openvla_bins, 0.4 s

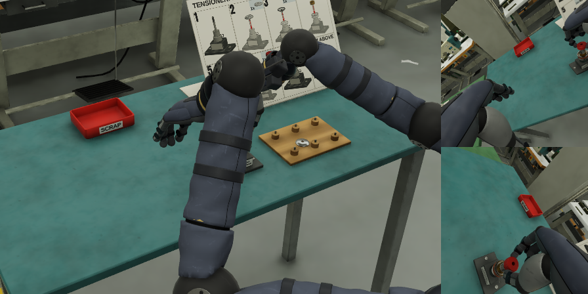R 45 -47 1349, -2 82 57, -94 -22 27, 11, tips 15 29 124, 16 64 125, 7 45 62, -10 43 56, -22 42 51. L -38 8 1066, -2 82 58, 67 44 -60, 96, tips 15 12 123, 21 -106 124, 4 -106 125, -13 -107 122, -28 -104 102. Base. Camera 852, 3 -82 -58

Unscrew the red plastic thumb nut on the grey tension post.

127 128 128 131 61 82 0 128 128 128 128 128 128 128 128 128 128 128 128 128 128 128 128 128 128 128 128 128 255 128 128 128 128 128 128 128 128 128 128 128 128 128 128 128 128 128 128
